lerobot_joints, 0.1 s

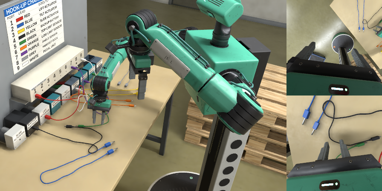R joints 62 41 -81 104 68 -75 -5, 559 -143 896, 8 18 -98, 92 -39 0, 32. L joints 131 52 -94 95 119 -115 49, 505 319 1403, 0 0 -100, 0 -100 0, 110. Torso joints 718. Base. Camera 753 1182 1968, -25 -79 -56, -96 25 8
{"right_j1.pos": 62.1, "right_j2.pos": 41.2, "right_j3.pos": -80.5, "right_j4.pos": 104.2, "right_j5.pos": 68.2, "right_j6.pos": -74.5, "right_j7.pos": -5.4, "right_grip.pos": 29, "left_j1.pos": 130.6, "left_j2.pos": 52.4, "left_j3.pos": -93.7, "left_j4.pos": 95.2, "left_j5.pos": 118.9, "left_j6.pos": -115.3, "left_j7.pos": 48.6, "left_grip.pos": 100, "t1.pos": 718.3, "forward.pos": 0.0, "left.pos": 0.0, "turn_left.pos": 0.0}

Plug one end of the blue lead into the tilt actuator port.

{"right_j1.pos": 62.8, "right_j2.pos": 40.3, "right_j3.pos": -81.2, "right_j4.pos": 102.6, "right_j5.pos": 72.7, "right_j6.pos": -73.8, "right_j7.pos": -22.7, "right_grip.pos": 29, "left_j1.pos": 130.6, "left_j2.pos": 52.4, "left_j3.pos": -93.7, "left_j4.pos": 95.2, "left_j5.pos": 119.0, "left_j6.pos": -115.3, "left_j7.pos": 48.6, "left_grip.pos": 100, "t1.pos": 718.2, "forward.pos": 0.0, "left.pos": 0.0, "turn_left.pos": 0.0}
